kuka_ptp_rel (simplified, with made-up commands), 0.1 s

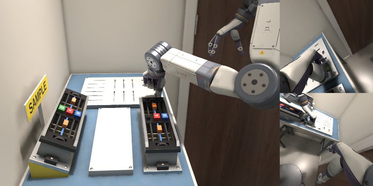R joints 15 12 -49 126 22 -94 21, 332 44 138, -20 2 -98, 71 69 -13, 96, tips 15 -12 123, 21 106 124, 4 106 125, -13 107 122, -28 104 102. L joints -24 27 20 110 56 -65 -44, 363 371 15, 0 0 -100, -86 51 0, 11, tips 15 -28 124, 15 -64 125, 7 -44 68, -10 -40 60, -21 -40 54. Torso joints 830. Base. Camera -352 943 470, 74 -51 -44, -56 -83 1

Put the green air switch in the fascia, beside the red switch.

L: PTP_REL {A1 -0.15, A2 0.37, A3 0.38, A4 0.98, A5 0.14, A6 -0.66, A7 0.81}
L: GRIP(0.0)
L: SET_middle({middle_x 0.0, middle_y 0.0, middle_z -1.0})
